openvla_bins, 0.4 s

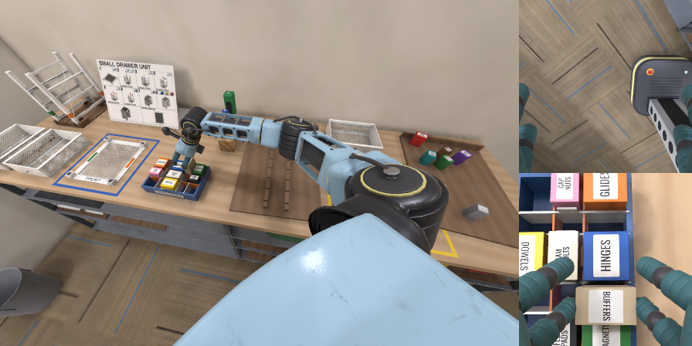R -298 -54 683, -49 45 75, 20 -78 60, 46, tips 19 -31 131, 19 31 131, -19 30 131, -19 -30 131. L -534 244 134, 0 60 80, 75 -53 40, 112, tips 19 66 131, 19 -66 131, -19 -66 131, -19 66 131. Base. Head -41 53. Camera 1398, 0 -60 -80

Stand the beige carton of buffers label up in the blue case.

128 133 134 128 128 128 106 128 128 128 128 128 128 128 128 128 128 127 129 128 128 128 128 128 128 255 128 128 128 128 128 128 128 128 128 128 128 128 128 128 128 128 128
